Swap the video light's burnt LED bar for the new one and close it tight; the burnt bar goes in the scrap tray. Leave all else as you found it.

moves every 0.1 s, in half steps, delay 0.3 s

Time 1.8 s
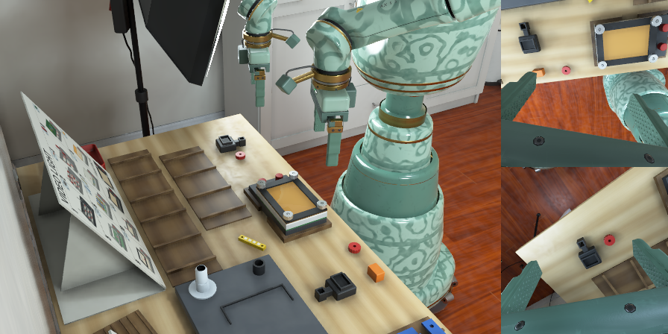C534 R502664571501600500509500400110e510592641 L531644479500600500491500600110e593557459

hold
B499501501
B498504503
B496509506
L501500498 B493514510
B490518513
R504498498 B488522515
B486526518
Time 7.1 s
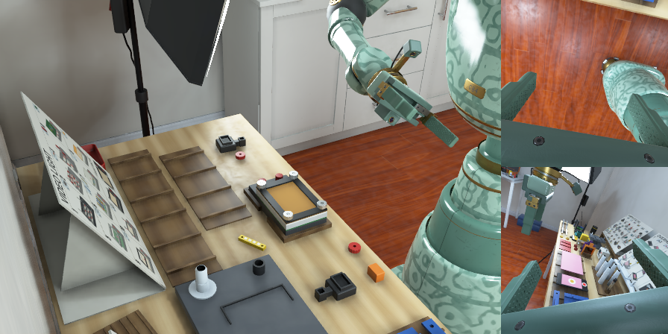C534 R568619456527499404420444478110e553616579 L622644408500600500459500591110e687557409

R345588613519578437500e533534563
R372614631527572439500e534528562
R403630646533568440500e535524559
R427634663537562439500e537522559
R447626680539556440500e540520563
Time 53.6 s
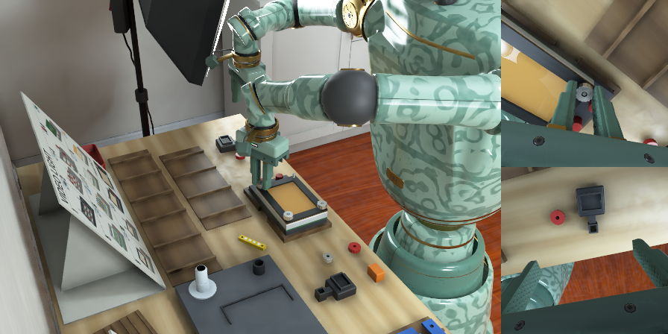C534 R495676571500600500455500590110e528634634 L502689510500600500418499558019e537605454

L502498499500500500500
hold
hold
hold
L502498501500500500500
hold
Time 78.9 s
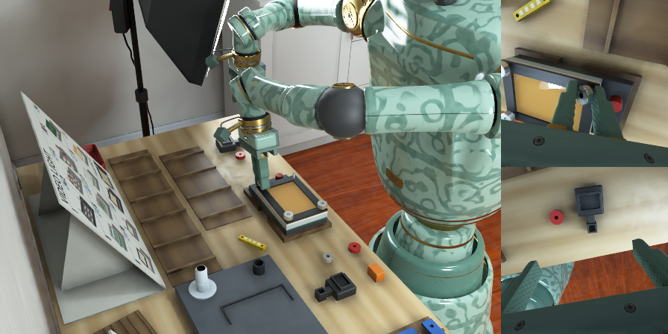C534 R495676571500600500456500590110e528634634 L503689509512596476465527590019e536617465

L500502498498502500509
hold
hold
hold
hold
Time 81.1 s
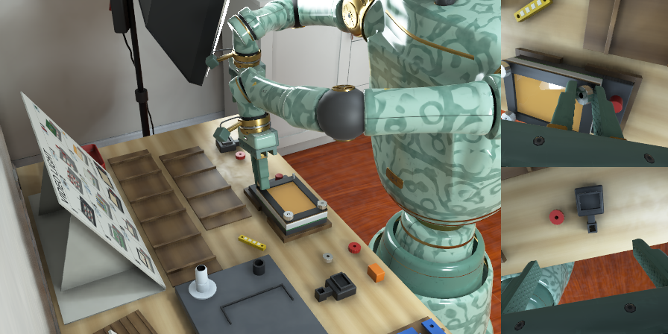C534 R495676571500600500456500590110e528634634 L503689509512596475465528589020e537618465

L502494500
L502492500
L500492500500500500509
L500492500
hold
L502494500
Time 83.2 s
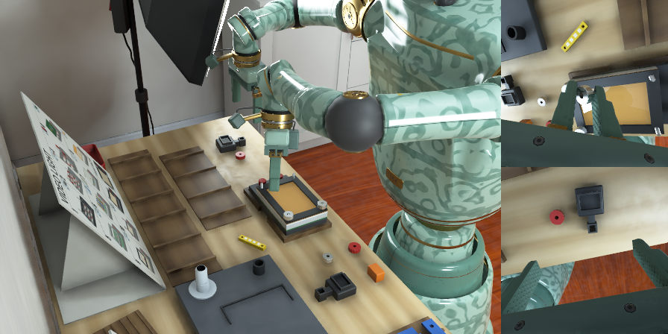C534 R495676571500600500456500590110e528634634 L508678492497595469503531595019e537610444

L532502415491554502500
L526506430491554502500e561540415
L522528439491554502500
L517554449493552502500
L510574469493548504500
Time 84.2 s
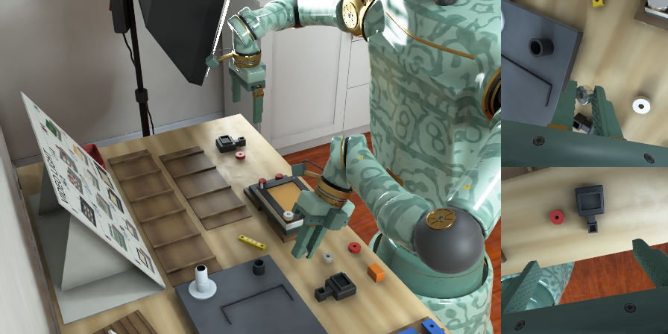C534 R495676571500600500456500590110e528634634 L521694456462590478577544546019e566633402

hold
hold
L502500500500500500490
L502504500
L500506500
L500506500
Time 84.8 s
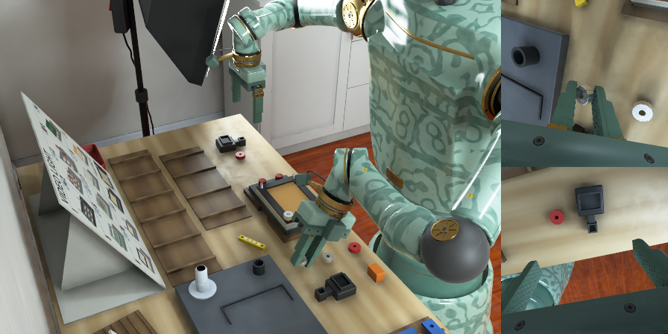C534 R495676571500600500456500590110e528634634 L520698456460589480580545539019e568637401

L500504500
L500504500
L502506500
L502506500
L500506500
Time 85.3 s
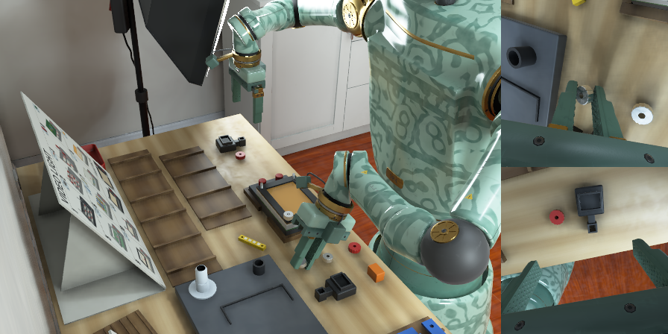C534 R495676571500600500456500590110e528634634 L520700456460589480580545539019e569638401

L500506502
L500500500
hold
hold
hold
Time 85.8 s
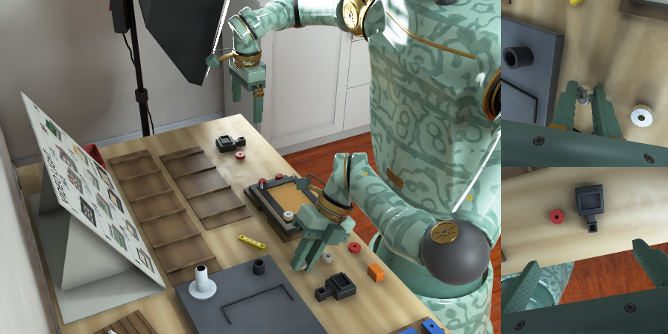C534 R495676571500600500456500590110e528634634 L520701456459589480580545539019e569639402

hold
hold
L500498502500500500515
L500496502500500502513
L505498503
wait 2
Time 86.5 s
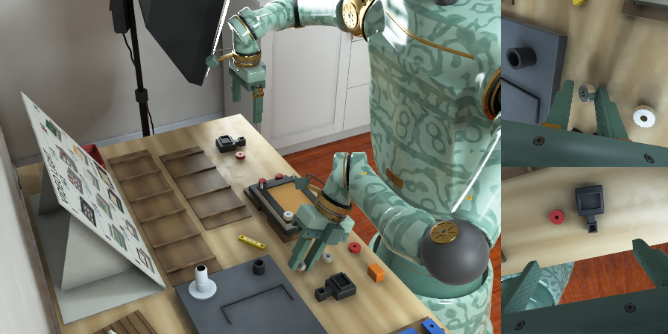C534 R495676571500600500456500590110e528634634 L520700456459589480580546539026e569638402

hold
hold
L515478506500500498505
L524456512502506499500
L517450513503538495500
L509456513502570490500
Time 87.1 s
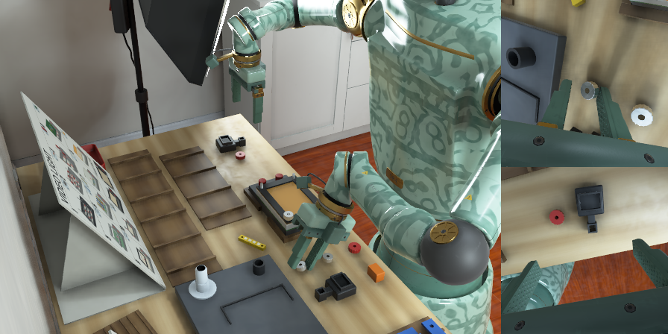C534 R495676571500600500456500590110e528634634 L520700457459589480580546539032e569638402

L506458510502588486500
L503458511500596485500
L500460516498598485503
L498466522495598486500
L498476524493598488494
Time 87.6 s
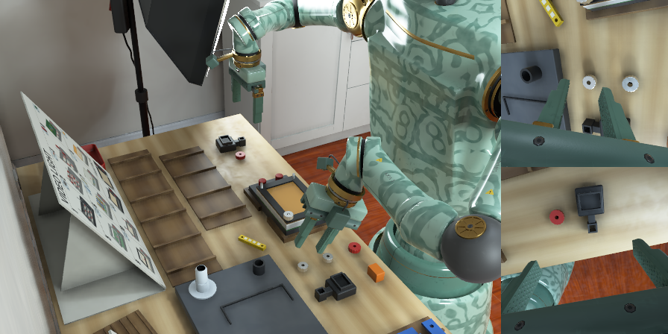C534 R495676571500600500456500590110e528634634 L524689460461592499592539502037e574630395

L497486526490598489500
L495494526488598491500
L495498528487598493500
L490500531487598495500
L487500534486596498500
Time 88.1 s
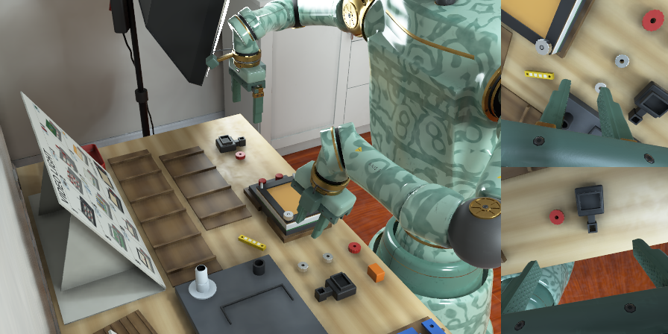C534 R495676571500600500456500590110e528634634 L524681465483596521561527425034e572622394

L487500534485596502500
L485502533484598504500
L483502535486598507500
L481500534490594508500
L482500530492584508500
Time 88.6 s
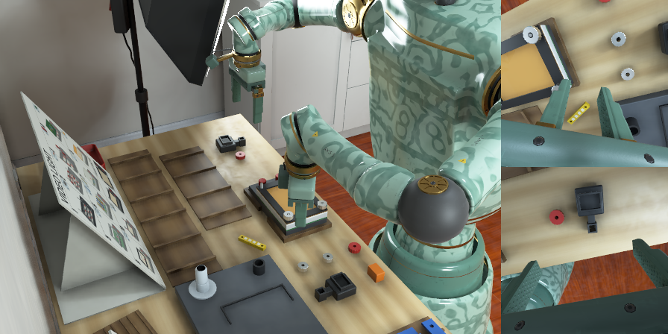C534 R495676571500600500456500590110e528634634 L521681474503599513479514403034e558621406

L485500525494570509500
L492500515496542507500
L499500506
hold
L502498500500500500500
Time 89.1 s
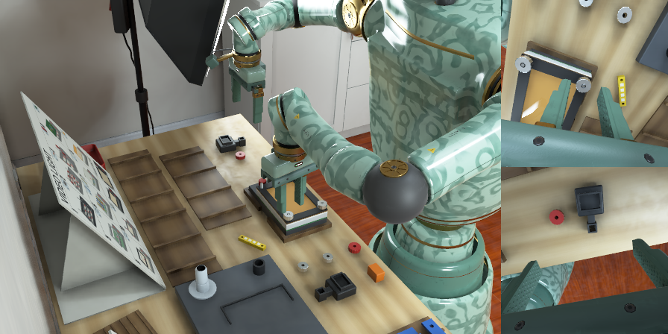C534 R495676571500600500456500590110e528634634 L517682482503600501417503444034e549624418

hold
L500502500500502500500
L500520500500510500500
L502534500500520500500
L502536500500522500500
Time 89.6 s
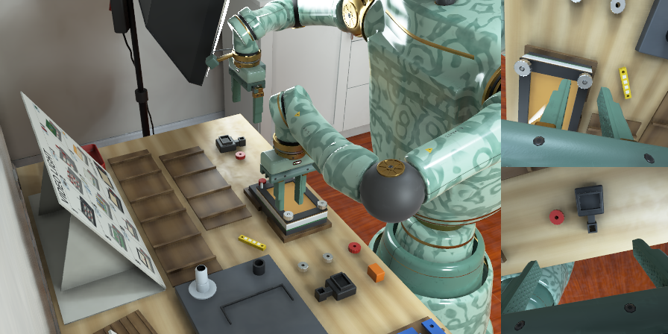C534 R495676571500600500456500590110e528634634 L516682483501600500411500455034e548624419

L502528500500518502500
L502516500e506522501
L500504498500502500476
hold
hold
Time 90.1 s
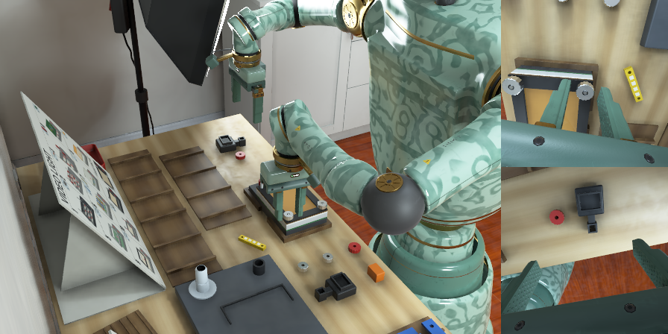C534 R495676571500600500456500590110e528634634 L516689483500600499405500469034e550631420

hold
L502498500500492500500
L502498500500450500500
L502498500500404500500
L502498500500384500500
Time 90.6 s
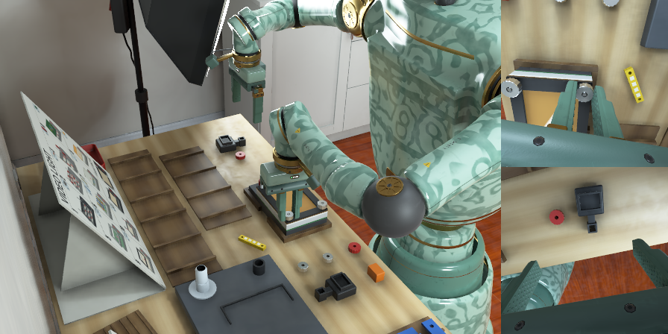C534 R495676571500600500456500590110e528634634 L516690483501600499405500469019e550632420

L502498500500380502500
L502500500500378502500
L502500500500380500500
L502500500500380500500
L502500500500378500500
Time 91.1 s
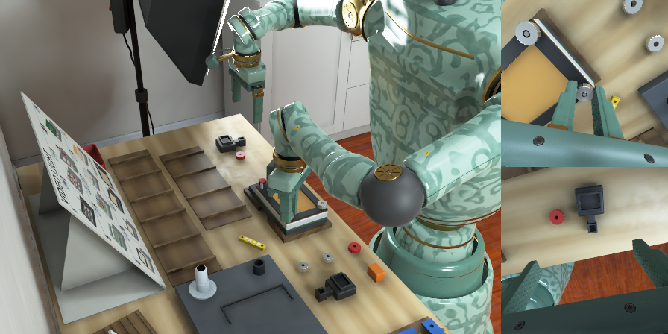C534 R495676571500600500456500590110e528634634 L516690483501600500467500406019e549627419

L502500499500378500500
L502500499500380500500
L502500499500380500500
L502500499500380502500
L502500499500380502500
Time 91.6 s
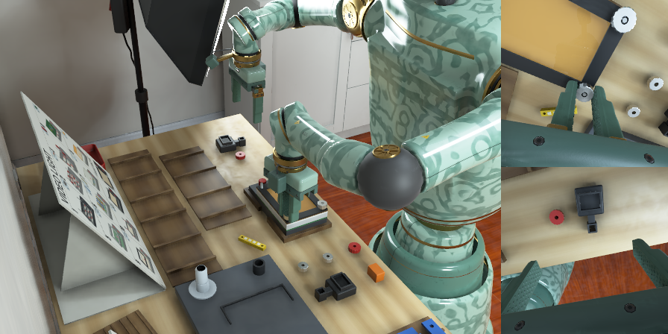C534 R495676571500600500456500590110e528634634 L516690483500600501571500429019e547619420

L502500499500378500500
L502500499500378500500
L502500499500380500500
L502500499500380500500
L502500499500378500500
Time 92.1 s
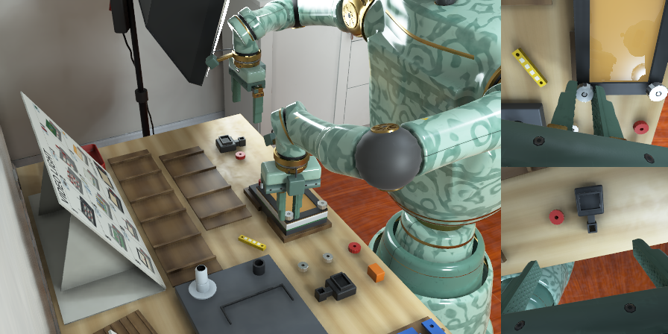C534 R495676571500600500456500590110e528634634 L516689483499600501594501533019e546611421

L502500499500378500500
L503500497500380500500
L503500497500380500500
L503500497498380500500
L505500497498378500500
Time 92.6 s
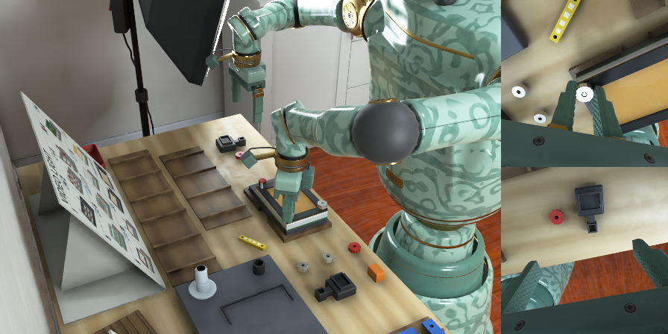C534 R495676571500600500456500590110e528634634 L516689483499600500522500598019e544603425

L505500497498388500500
L505500497500430500500
L503500497500474500500
hold
hold
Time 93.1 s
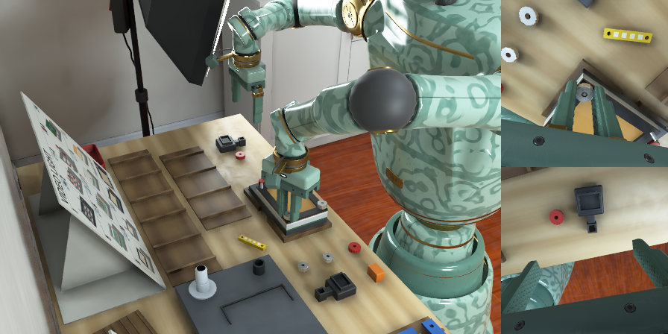C534 R495676571500600500456500590110e528634634 L516689483500600500419500559019e543594430

L502498500500500500500
hold
hold
hold
L502498500500500500500
hold
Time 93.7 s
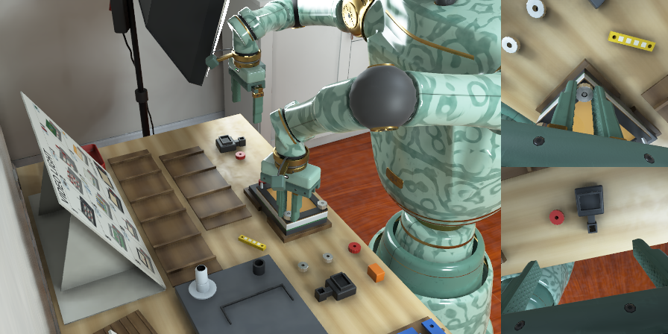C534 R495676571500600500456500590110e528634634 L516689483500600500415499553019e543593431

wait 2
L502498500500500500515
L502498500500500500509
L500498500500502500500
L500500498498534500500
L502502499498582500500
L502500499500612500500
L502500499500620498500
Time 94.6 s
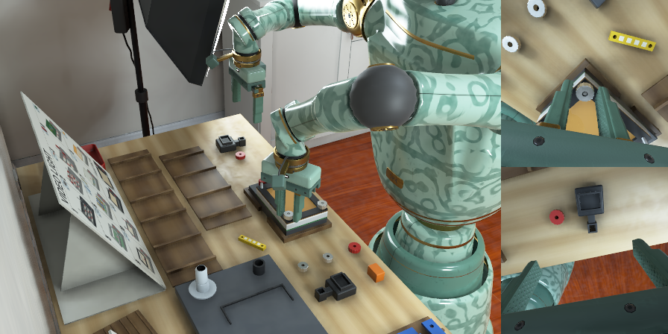C534 R495676571500600500456500590110e528634634 L516689483500600500416500554028e543593431

L500500500500620498500
L500500502500620500500
L502498500500620500500
L502498500500620500500
L500500500500620500500
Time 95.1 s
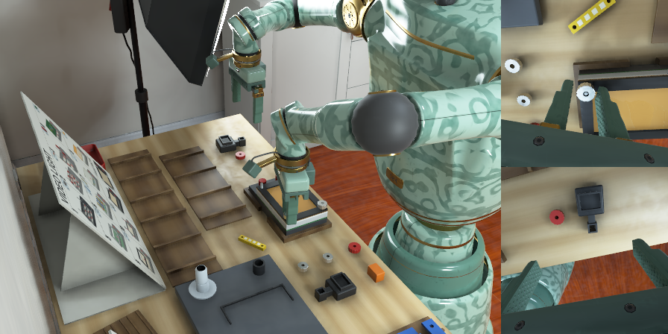C534 R495676571500600500456500590110e528634634 L516689483500600500494500600028e544601426

L500500500500620500500
L500500500500620500500
L501500502500620500500
L500500500500620500500
L500500500500620500500
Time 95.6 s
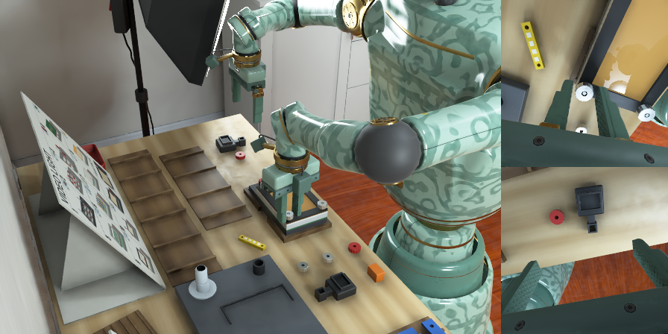C534 R495676571500600500456500590110e528634634 L516689483500600501587500549028e545610421

L502500500500620500500
L502498500500620500500
L500498500500620500500
L500500500500620500500
L500500500500620500500
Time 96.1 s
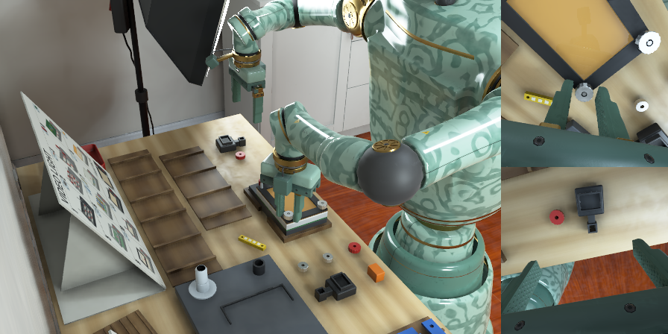C534 R495676571500600500456500590110e528634634 L516690483500600501582500443028e547618420

L500498500500620500500
L502500500500620500500
L502500500500620500482
L500498500500590500500
L500498500500542500500
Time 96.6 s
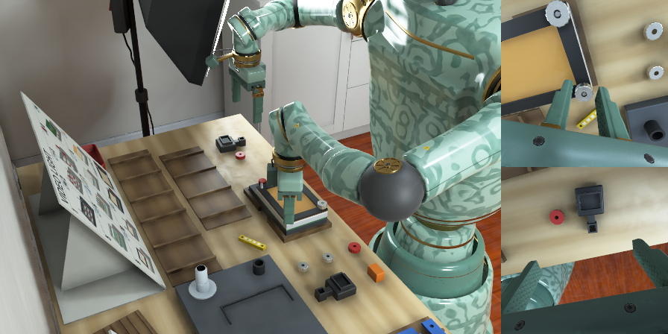C534 R495676571500600500456500590110e528634634 L516689483501600500485500401028e548625419

hold
hold
L502498500500468500500
L502498500500420502500
L502498500500390502500
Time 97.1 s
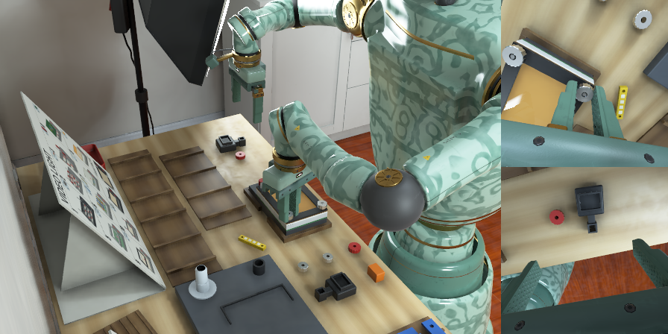C534 R495676571500600500456500590110e528634634 L516689483501600500429500430019e549629419

L502498500500380500500
L500498500500380500500
L500500500500380500500
L500500500500380502500
L500500500500380502500
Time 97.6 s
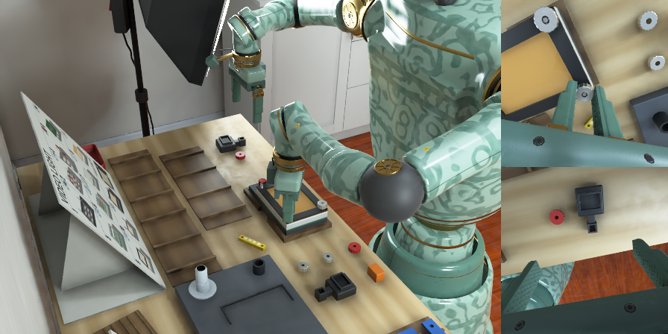C534 R495676571500600500456500590110e528634634 L516689483501600500493500400019e548624419

L502500499500380500500
L502500499500380500500
L502500499500380500500
L502500499500380500500
L502500499500380500500
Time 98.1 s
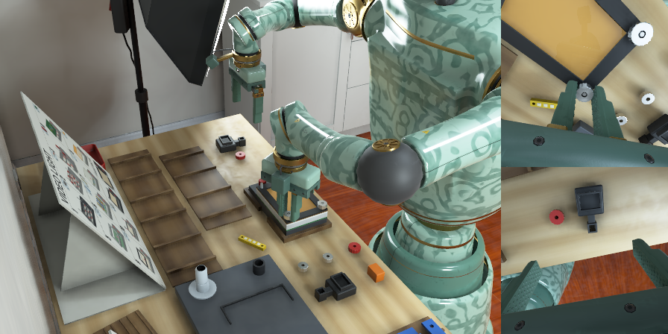C534 R495676571500600500456500590110e528634634 L516689483500600500580500440019e546616420

L502500499498380500500
L502500499498378500500
L502500499500378500500
L503500497500380500500
L505500497498380500500
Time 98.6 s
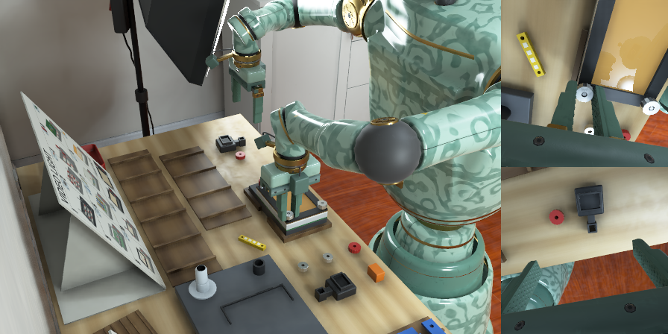C534 R495676571500600500456500590110e528634634 L516689483500600501583500555019e545608422

L505500497498380500500
L505500497498380500500e495474519
L505500497498380500500
L505500497498380500500
L505500497498410500500
